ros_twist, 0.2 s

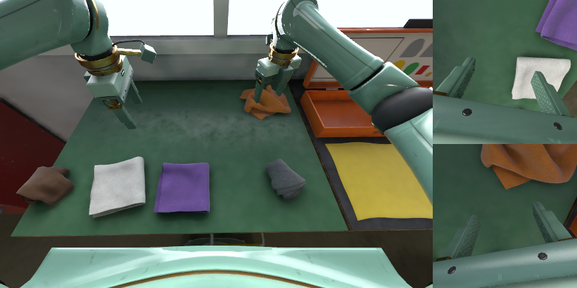R 587 -172 931, 1 -2 -100, 38 -92 2, 75. L 461 215 983, 0 0 -100, -99 -11 0, 80. Base. Head 0 57. Camera 170 0 1279, 54 0 -84, 0 -100 0

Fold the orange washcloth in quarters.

right_twist: {linear: {x: 0.015, y: 0.018, z: -0.100}, angular: {x: -0.06, y: -0.02, z: 0.49}}
right_gripper: {position: 0.064}
left_twist: {linear: {x: 0.000, y: 0.000, z: 0.000}, angular: {x: 0.00, y: 0.00, z: 0.00}}
left_gripper: {position: 0.080}
cmd_vel: {linear: {x: 0.000, y: 0.000}, angular: {z: 0.00}}
head: {pan: 0.00, tilt: 0.00}
